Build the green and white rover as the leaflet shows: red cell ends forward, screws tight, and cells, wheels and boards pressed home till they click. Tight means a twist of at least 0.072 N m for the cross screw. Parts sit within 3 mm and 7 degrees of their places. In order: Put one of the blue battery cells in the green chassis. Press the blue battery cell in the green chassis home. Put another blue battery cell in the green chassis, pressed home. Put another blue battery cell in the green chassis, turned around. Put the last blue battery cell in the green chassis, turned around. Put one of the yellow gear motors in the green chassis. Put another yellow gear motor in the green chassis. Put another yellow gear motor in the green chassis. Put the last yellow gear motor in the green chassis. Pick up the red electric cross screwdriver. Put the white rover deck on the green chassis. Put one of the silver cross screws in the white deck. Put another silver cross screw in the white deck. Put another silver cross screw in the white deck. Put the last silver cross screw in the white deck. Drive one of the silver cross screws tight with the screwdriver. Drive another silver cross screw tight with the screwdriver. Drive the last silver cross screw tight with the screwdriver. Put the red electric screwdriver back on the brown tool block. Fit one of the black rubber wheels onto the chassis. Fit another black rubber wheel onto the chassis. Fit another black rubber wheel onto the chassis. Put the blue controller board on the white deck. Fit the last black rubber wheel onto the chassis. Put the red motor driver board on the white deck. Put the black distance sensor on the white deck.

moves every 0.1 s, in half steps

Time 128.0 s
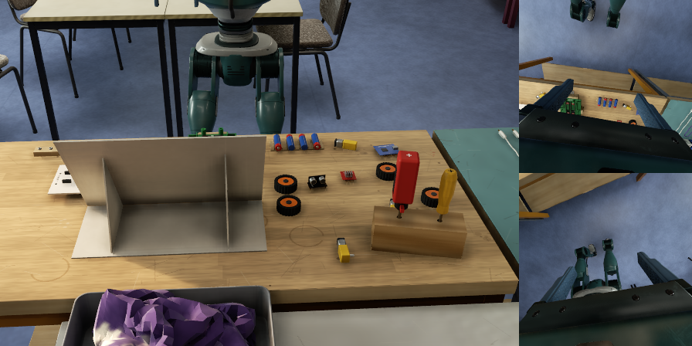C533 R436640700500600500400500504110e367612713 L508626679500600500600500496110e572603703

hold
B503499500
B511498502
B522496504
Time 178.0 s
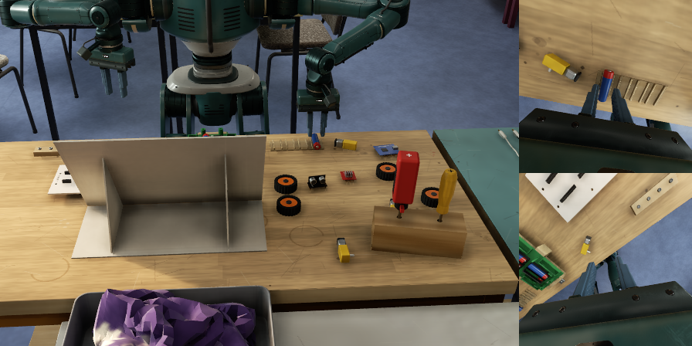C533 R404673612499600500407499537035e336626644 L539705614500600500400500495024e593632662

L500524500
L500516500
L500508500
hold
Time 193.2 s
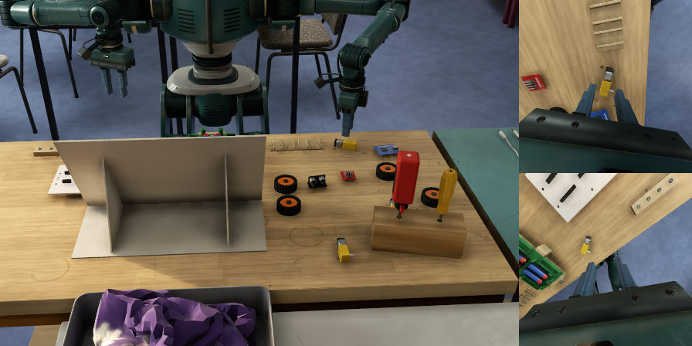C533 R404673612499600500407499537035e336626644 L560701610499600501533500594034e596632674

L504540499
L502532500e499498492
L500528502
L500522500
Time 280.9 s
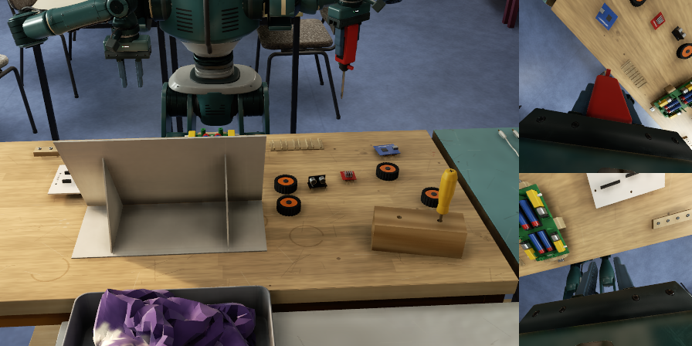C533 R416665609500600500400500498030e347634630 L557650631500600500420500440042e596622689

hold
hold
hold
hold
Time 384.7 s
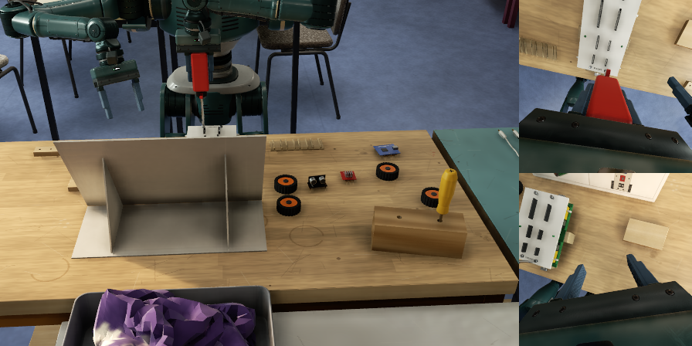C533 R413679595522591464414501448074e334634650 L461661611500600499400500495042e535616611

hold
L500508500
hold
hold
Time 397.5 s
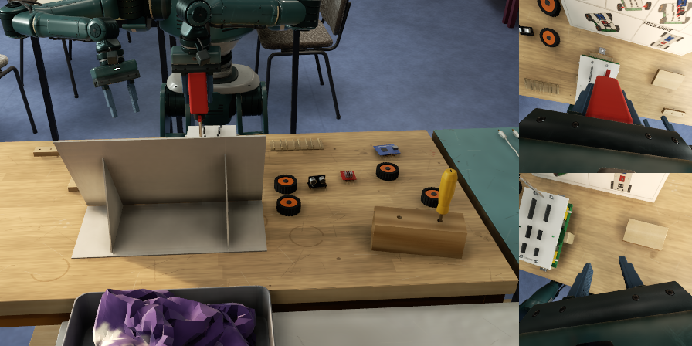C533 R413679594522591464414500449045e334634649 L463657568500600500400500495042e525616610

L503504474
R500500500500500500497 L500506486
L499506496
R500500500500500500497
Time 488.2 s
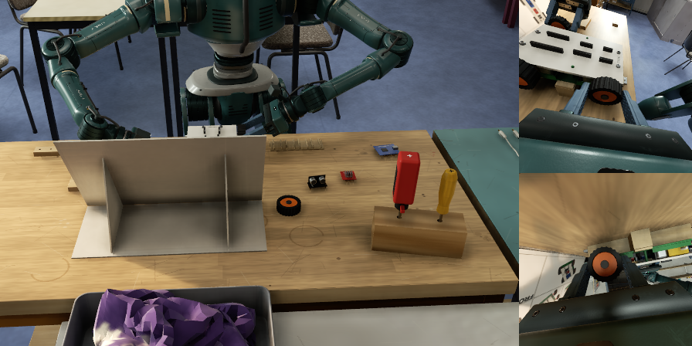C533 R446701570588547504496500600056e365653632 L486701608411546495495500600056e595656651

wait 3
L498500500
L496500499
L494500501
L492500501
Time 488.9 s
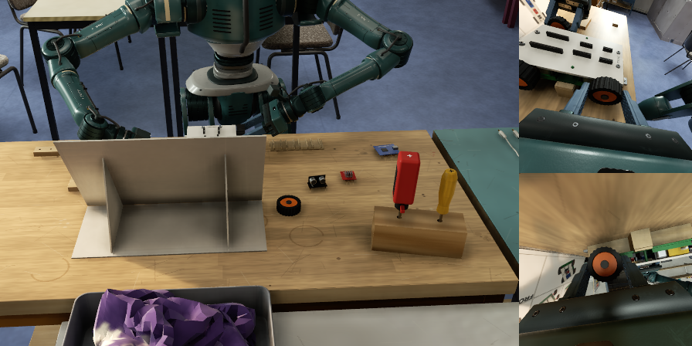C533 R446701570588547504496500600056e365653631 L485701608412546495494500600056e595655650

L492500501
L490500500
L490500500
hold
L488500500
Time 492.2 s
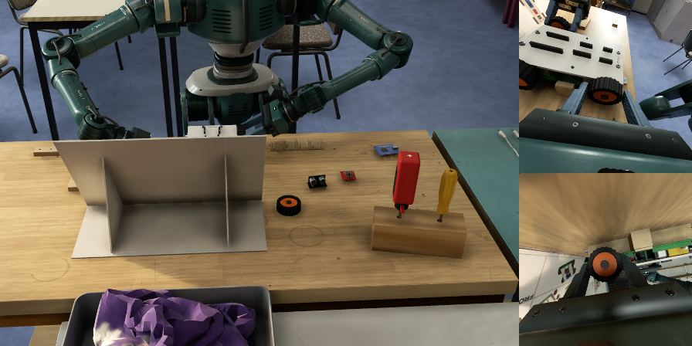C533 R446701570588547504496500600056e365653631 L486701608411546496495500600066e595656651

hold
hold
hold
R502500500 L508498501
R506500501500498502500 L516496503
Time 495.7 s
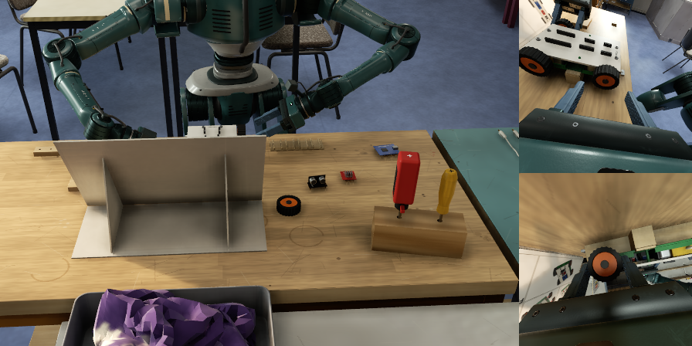C533 R450701570588548505495500600056e366653630 L497698609411546496495500600074e602653658

hold
R512502502
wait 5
R510502502
hold
R506502501
hold
R504502503
R502502502
R500502502
R498502502
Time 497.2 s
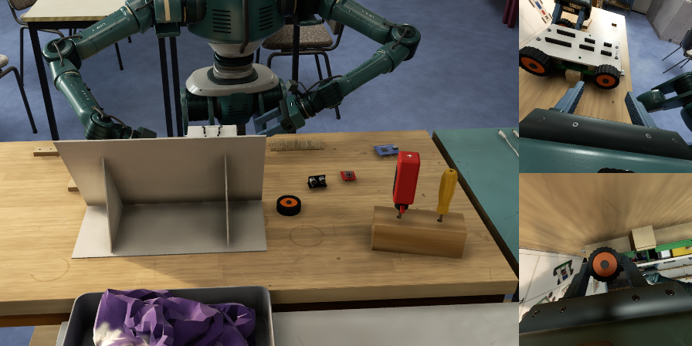C533 R450701570588548504495500600057e366653630 L497698609411546496495500600074e602653658

hold
R496502501
hold
R498502500
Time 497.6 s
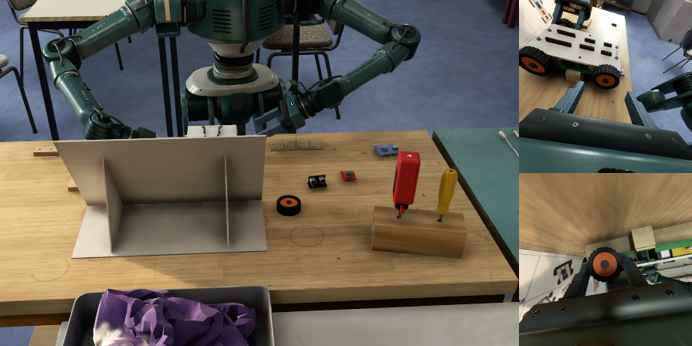C533 R450701570588547504495500600057e366653631 L497698609411546496495500600074e602653658

hold
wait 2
R500500500502500500517
hold
hold
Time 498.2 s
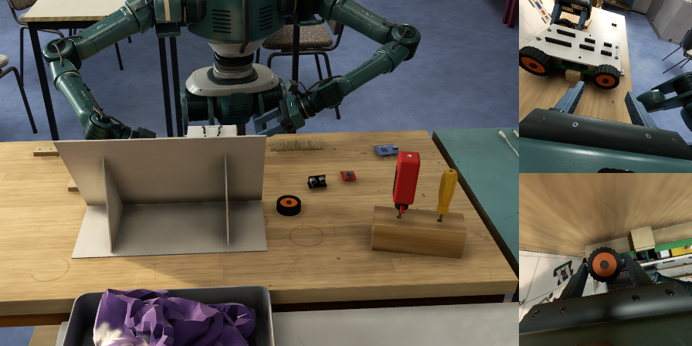C533 R450701570588547505495499600070e366654630 L497698609411546496495500600074e602653658

hold
hold
hold
R494498499 L511496498501496494500
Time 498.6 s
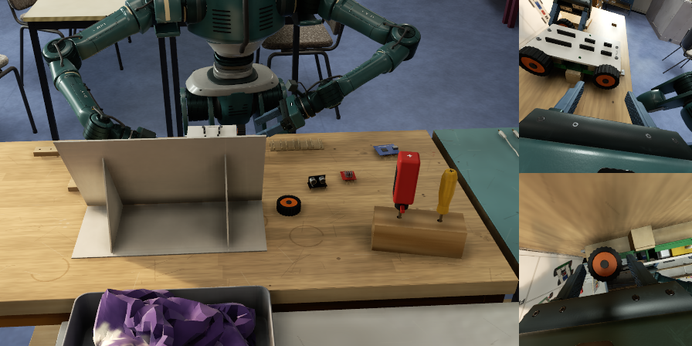C533 R450701570588547505495499600074e366653630 L497698609412546496495500600074e602653658

R486496500 L525492496502492488500
R474490499 L540488495503490482500
R470484499 L552486495504488478500
R469474501498498502500 L558484496505488474500
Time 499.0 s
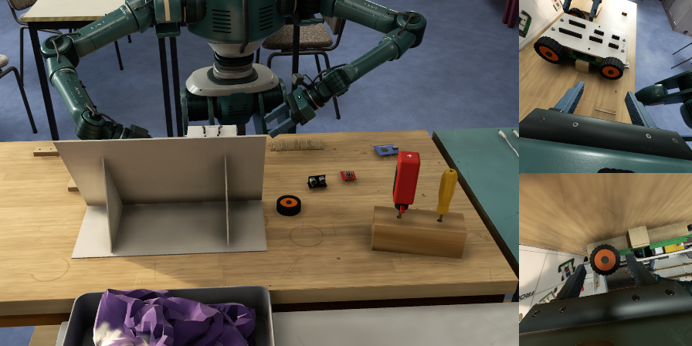C533 R444698570588547505495499600074e364652632 L506695608419558490487499599074e605645660

R473466503497496504500 L557482498505486474500
R483468505496488513500 L555482498507486475500
R495476507494480521500 L556482496507488475500
R506478509493474527500 L556484496505488474500
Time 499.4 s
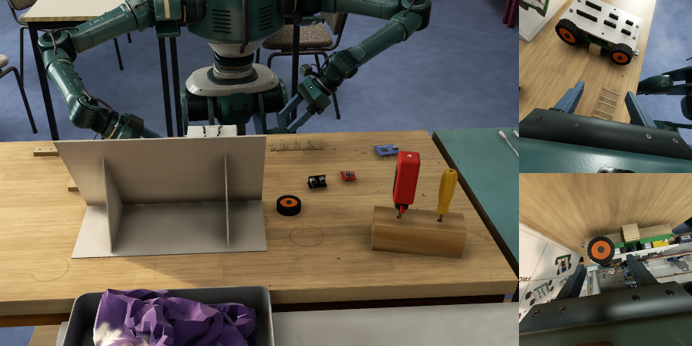C533 R441692571581557512485502599074e363648632 L518691607432572485477498597074e609634664

R512476512493472527500 L558488496505486474500
R516472511493474527500 L556490496506484477500e507464517
R518472511493474529500e523484463 L552492495507484481500e505468515
R521474510493474529500 L545494496509480485500
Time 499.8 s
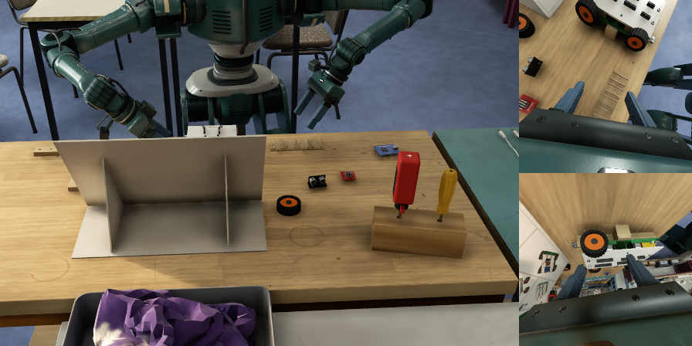C533 R445686574564573522465502594074e367646625 L529689606446582482466499594074e610626668

R525476507491474527500 L539496497510476490500
R532484504489474527500 L537500498510474492500
R536482500486474524500 L537502498510474492500
R541486495482476521500 L541504497510476492500
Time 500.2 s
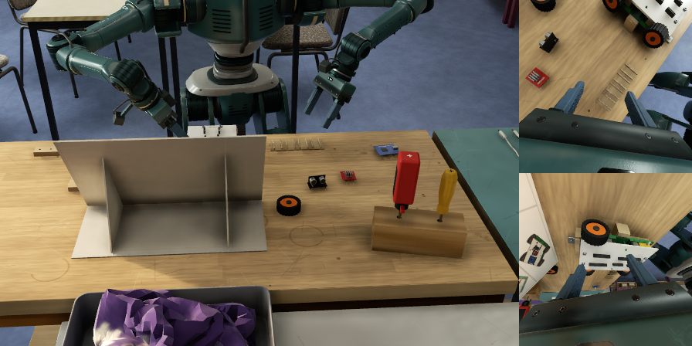C533 R452683574545586526448502585074e375644616 L538689606455587478449495586074e612624671

R546492492480476521500 L541506497512476492500
R551496487480476521500 L539504497512474492500
R556496483478476520500 L537504496510474492500
R554496483478476520500 L537504496510474492500
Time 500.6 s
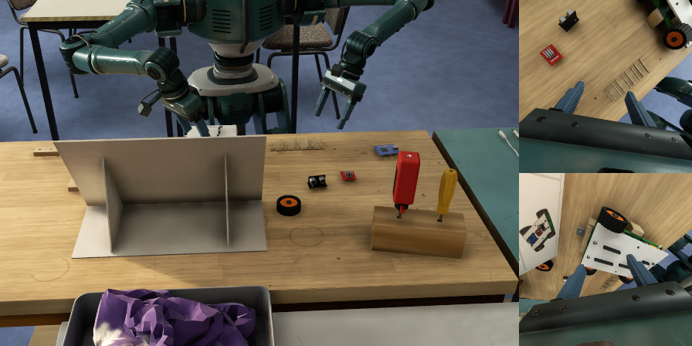C533 R462682571527594518433505574074e386642607 L546690605465591478433492574074e612623673

R553496485478474520500 L539506497512474492500
R554494483478476520500 L539504497510474492500
R554494483478476520500 L539504497510476492500
R554496483478476520500 L539504499510476492500e500488502
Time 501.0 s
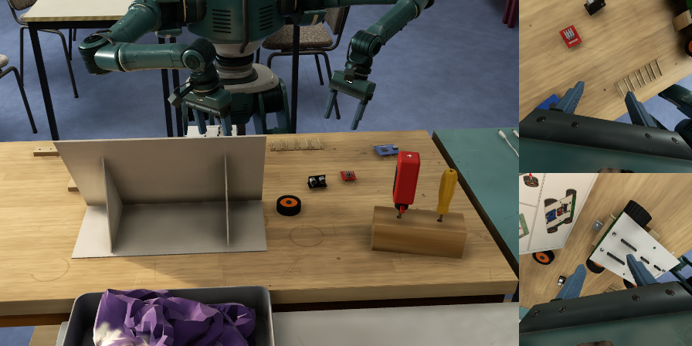C533 R474680568510599506420504560074e400639599 L554691605474594479420491560074e613622674

R554498481478476520500 L541504499510474492500
R554500479478476520500 L539504499510474492500
R557504476478476520500 L537504496511474494500
R571510466475478516500 L537504496511476494500
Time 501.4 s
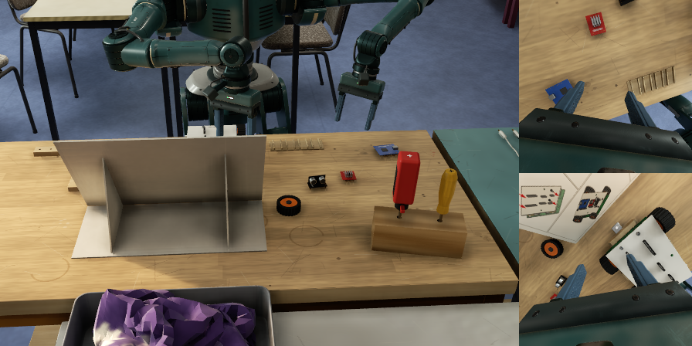C533 R486681563495599491411500545074e416635594 L563692604483597482410492543074e613620674

R583518456472480511500 L539504499510476492500
R588522449470480509500 L539504499510474492500
R589524447470480509500 L538504501512474492500
R587524446470480509500 L536504500512474492500
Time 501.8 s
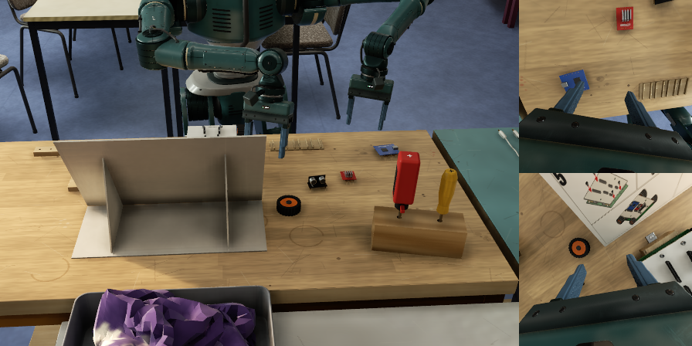C533 R504685552491595470405501531074e436634594 L571693604491599488403494525074e612620674

R582524448472482509500 L535504500510474492500
R568528451476484508500 L533506500510474492500
R546532457483488505500 L532510502510476492500
R525536464490494500500 L535518500509474494500e495496491
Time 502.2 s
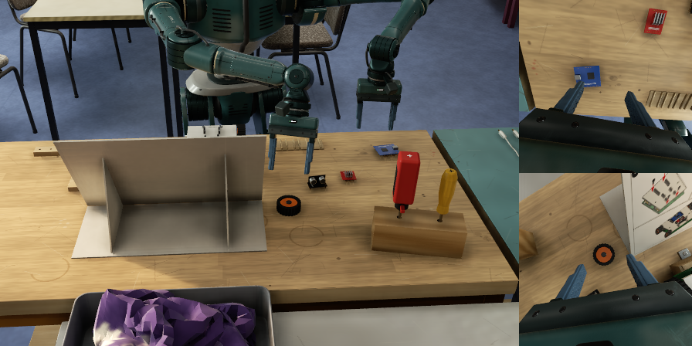C533 R517691542489589455402499521074e453636598 L578694604499600494400499506074e612619672

R511536472 L538526501509474497500
R502536476 L538532501506472499500
R500532480 L534538502506472499500
R497526483 L526532501504478499500
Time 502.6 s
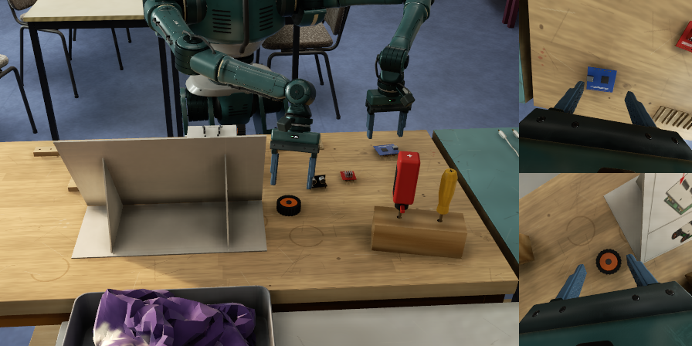C533 R517698538490588454402500521074e457640600 L585701605500600499401500486074e611621671

R496518489 L518524499504484501500
R497510495 L511512498
hold
L500500500
hold
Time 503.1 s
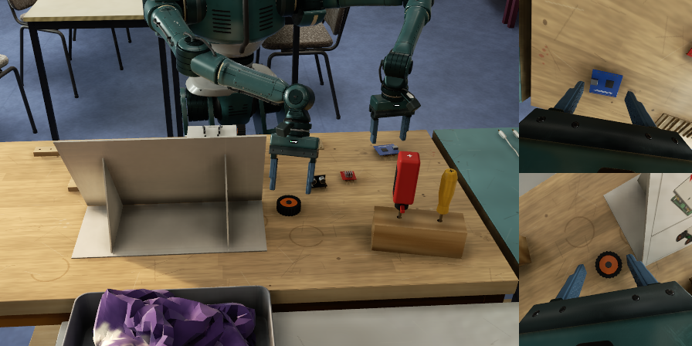C533 R517700537490588454402500521074e458641600 L587704605500600500402500481074e611622670

hold
R500506500 L500504500
R500516502 L500510500500500500503
R498526502 L500518500500498500500
R498530502500498502500 L502524498500498500496
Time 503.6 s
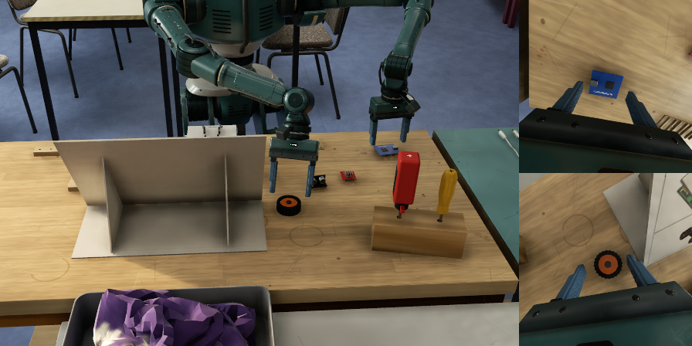C533 R517703537490588454402500521074e458643601 L587706604500600500402500481077e611623670

R498532502 L502526498
R500532502 L500524500500500500493
R498526500 L500518500
R498520500 L500514500
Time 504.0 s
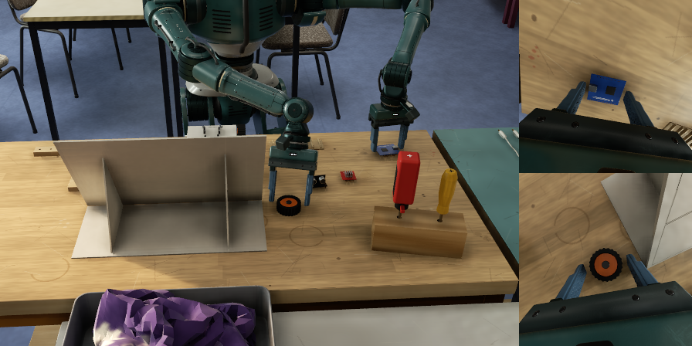C533 R516709537490588454402499520074e459646602 L587710604500600500402500480069e611625668

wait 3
R500500500
L500500500
hold
hold
R500502498
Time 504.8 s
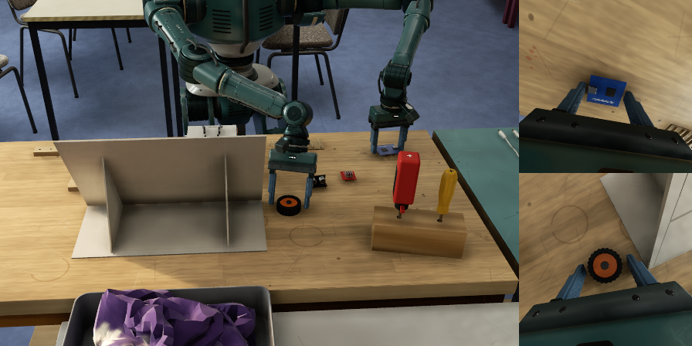C533 R516711537490588454402499520074e459646602 L587711604500600500402500480069e611625668

R498502498500500500460 L500502500500498500460
R498502498500500500460 L500502500500498500460
R498500498500500500460 L500500500500500500460
R500500500500500500460 L500500500500502500490
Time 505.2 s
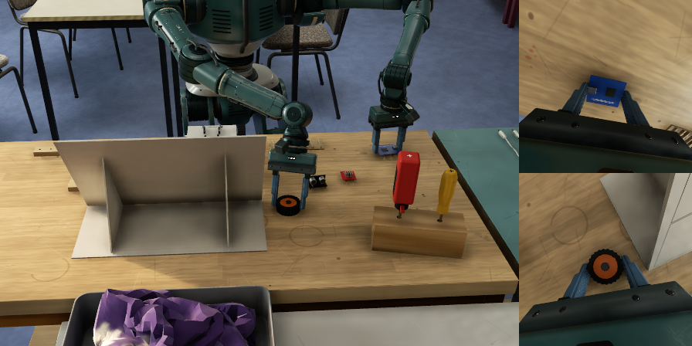C533 R516711536490588454402499520057e460647602 L587712604500600500402500480059e611625668

R500500500500500500490 L500500500500500500490
R500500500500500500490 L500500500498500500490
R500500500500500500490
L500500500500500500500
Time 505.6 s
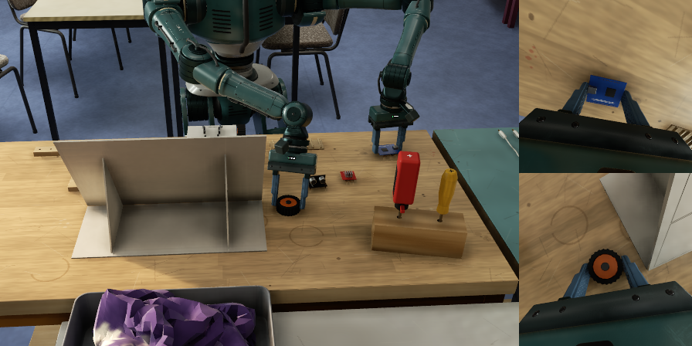C533 R516711536490588454402500520056e459647602 L587712604500600499402500480059e611625669

hold
hold
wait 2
R502494500
R502484502
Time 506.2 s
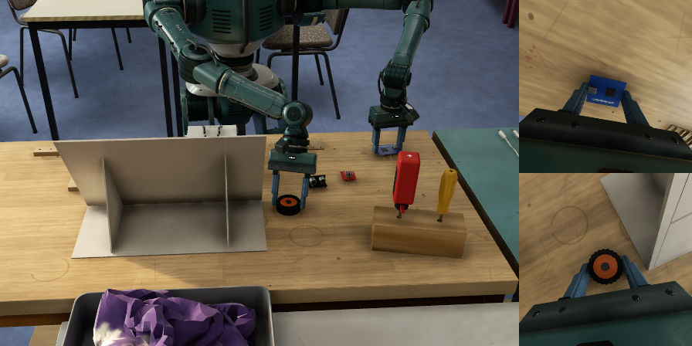C533 R516710537490588454402499520056e459646602 L587712604500600500402500480059e611625668

R503474507
R501468506
R500460510
R499452516
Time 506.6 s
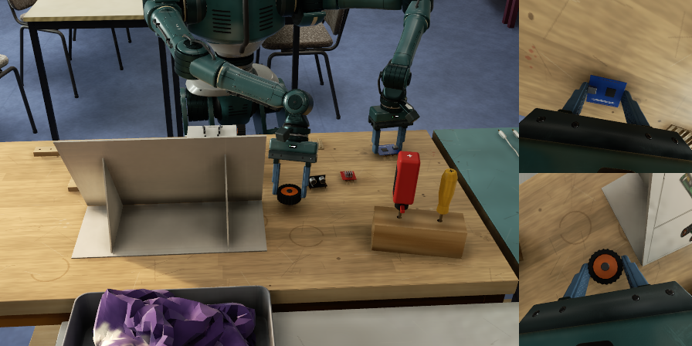C533 R516703538490588454402500520056e457643600 L587712604500600500402500480059e611625668

R489444528504502499500
R477438539509506497500
R461440550515510495500
R446446562521514494500
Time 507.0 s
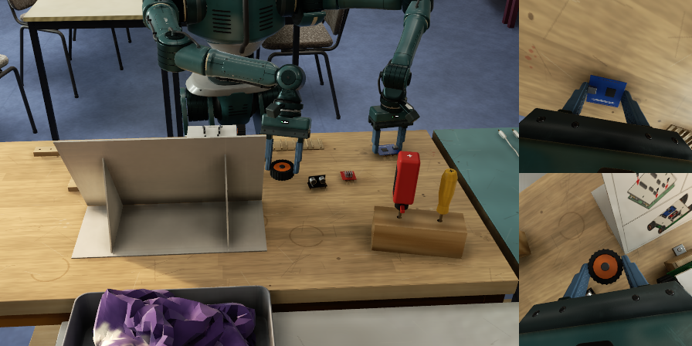C533 R510690547491591460403501525056e447636596 L587712604500600500402500480059e611625668

R438452566523516494500
R438460564523516494500
R438464564523516494500
R436470564526518492500
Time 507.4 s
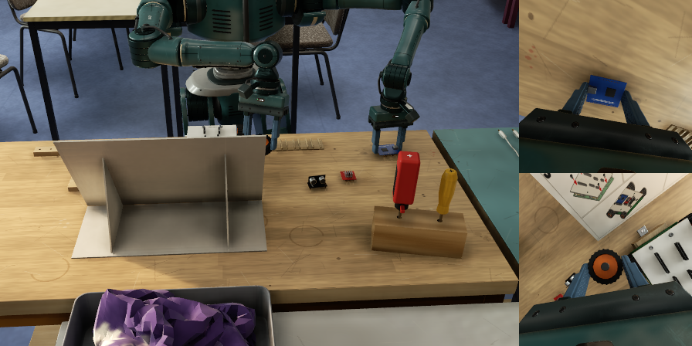C533 R498682561492597476407501536056e431633593 L587712604500600500402500480059e611625668

R439478558524520488500
R442488551525524484500
R445498547523526484500
R445502547524526482500
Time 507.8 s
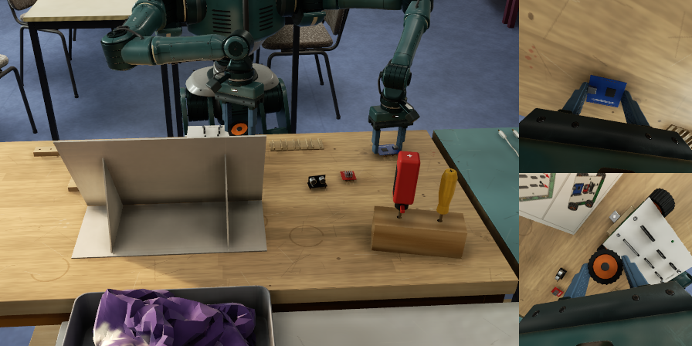C533 R485680572501600493414504551056e415634594 L587712604500600500402500480059e611625668

R447502546524524482500
R446502543524526482500
R448502542524526482500
R448502542524524482500
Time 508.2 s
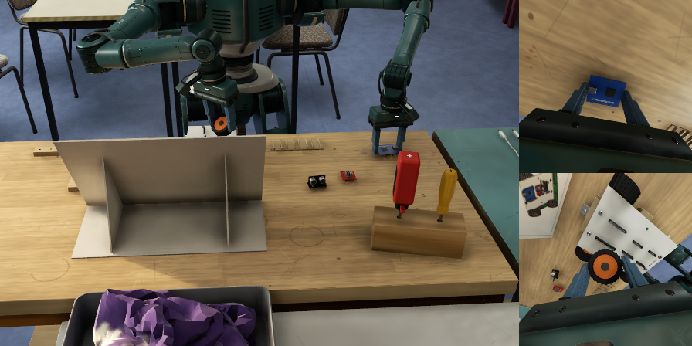C533 R474680581514599508426505567056e399639600 L587712604500600500402500480059e611625668

R448502542523524484500
R446502543523526484500
R446504543524526482500
R446506541522524481500
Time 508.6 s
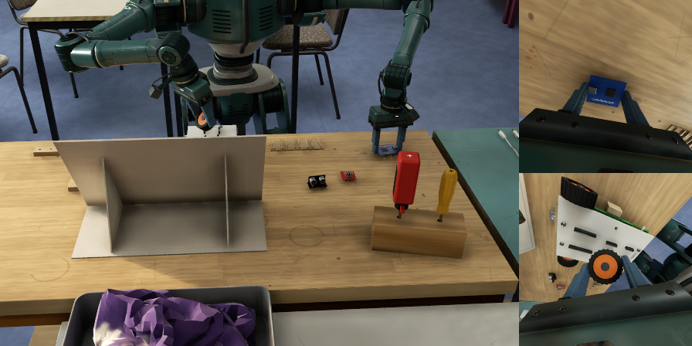C533 R463680590529594520440502580056e382642609 L587712604500600500402500480059e611625668

R449508536518524481500
R452512532514524478500
R452516528513524474500
R455518527511524473500
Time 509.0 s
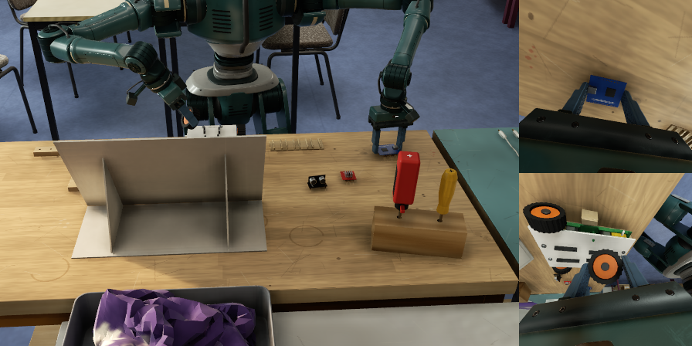C533 R453683596548585522455502589056e366642625 L587712604500600500402500480059e611625668

R455518523511524473500
R453520522511524473500
R453522522511524473500
R458524521509524473500
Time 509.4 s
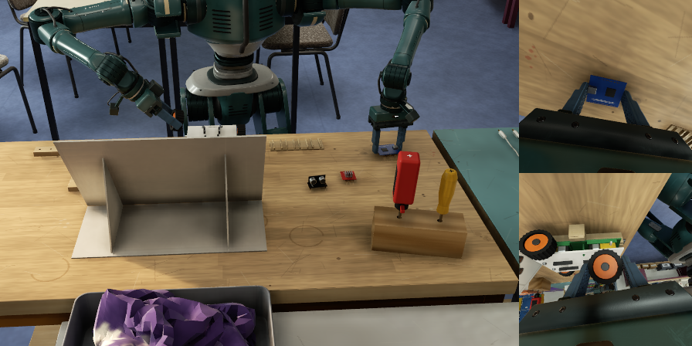C533 R443687601567572517473502596056e356636643 L587712604500600500402500480059e611625668

R462522518509524473500
R467524516511524473500
R477538514509520473500
R488554512507518473500
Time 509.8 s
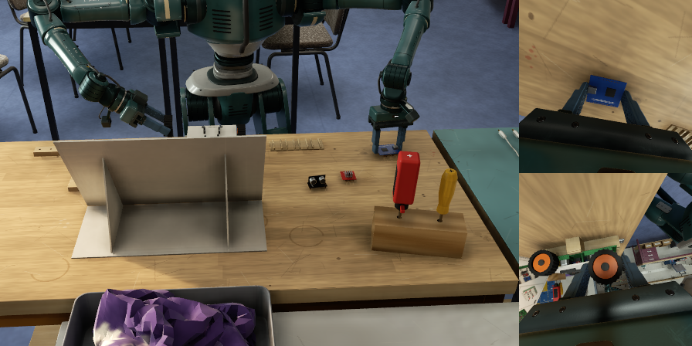C533 R438694604582556509489500599056e352629653 L587712604500600499402500480059e611625668

R501556506504514478500
R510546502501508484500
R510526502
R504510501
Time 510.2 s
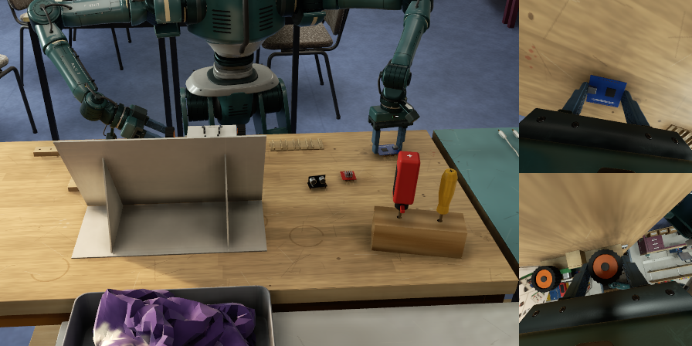C533 R439702605588548506494500600056e353632650 L587712604500600500402500480059e611625668

R502500500500500500500
hold
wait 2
R504498501
R508498501500502498500
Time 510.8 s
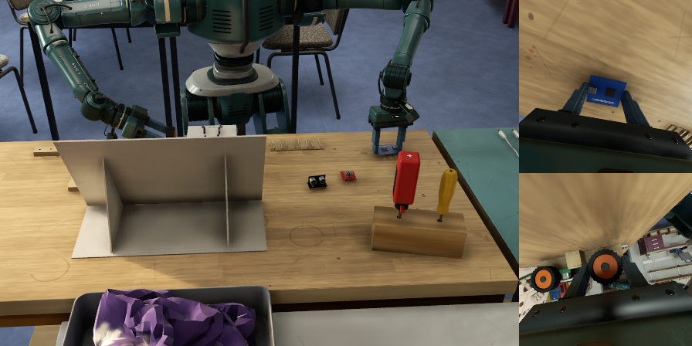C533 R439702605588548506494500600056e353632650 L587712604500600500402500480059e611625668

R516496503
R519498505
R520498503
R518498503
